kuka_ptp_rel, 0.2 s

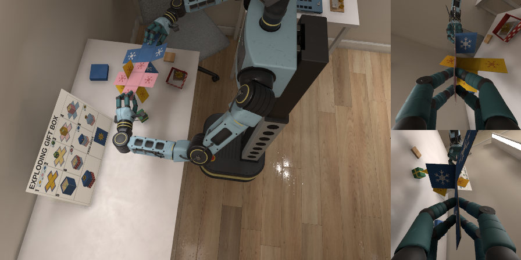R joints 7 47 -27 94 135 -39 -76, 512 -150 1027, 48 87 -15, 36 -4 93, 0, tips 19 -4 130, 19 6 131, -19 5 131, -19 -5 130. L joints 29 28 -23 61 118 -76 -76, 549 131 1029, 15 -98 -13, -35 7 -93, 0, tips 19 3 129, 19 -7 131, -19 -5 130, -19 5 130. Torso joints 833. Base. Camera 220 677 2118, 3 -37 -93, -99 -13 2

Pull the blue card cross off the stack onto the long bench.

R: PTP_REL {A1 -0.15, A2 0.12, A3 0.26, A4 -0.06, A5 0.12, A6 -0.25, A7 -0.06}
